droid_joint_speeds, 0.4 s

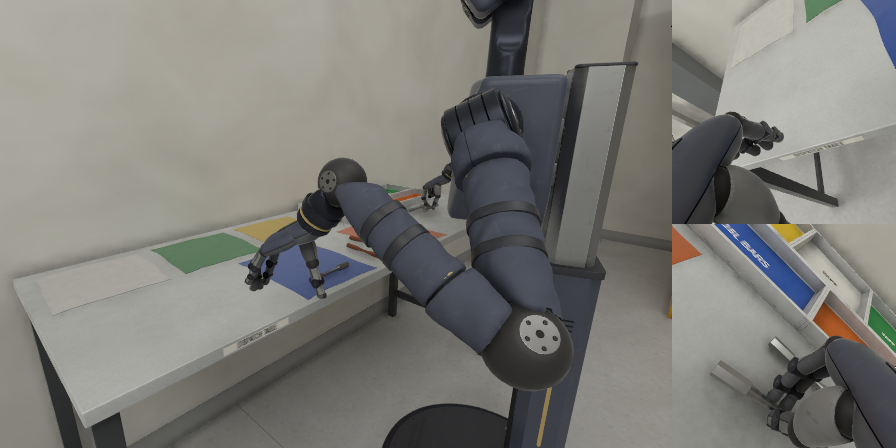R joints 82 116 -113 93 110 -24 -27, 285 -663 836, 0 0 -100, 98 -20 0, 4, tips 15 38 125, 24 57 125, 7 57 126, -10 42 56, -22 42 51. L joints -25 43 31 144 47 -86 19, 349 357 916, 0 0 -100, -100 0 0, 96, tips 15 12 123, 21 -106 124, 4 -106 125, -13 -107 122, -28 -104 102. Torso joints 680. Base. Camera 32 875 1211, 39 -87 -29, -91 -41 0

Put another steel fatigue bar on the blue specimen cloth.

[-0.17, 0.01, 0.18, 0.21, -0.31, 0.04, 0.44, 1.00, 0.000, 0.000, 0.000, 0.000, 0.000, 0.000, 0.000, 0.000, 0.000, 0.000, 0.000, 0.000, 0.000, 0.000, 0.000, 0.00, 0.00, 0.00, 0.00, 0.00, 0.00, 0.00, 0.00, 0.000, 0.000, 0.000, 0.000, 0.000, 0.000, 0.000, 0.000, 0.000, 0.000, 0.000, 0.000, 0.000, 0.000, 0.000, 0.000, 0.000, 0.000, 0.000]
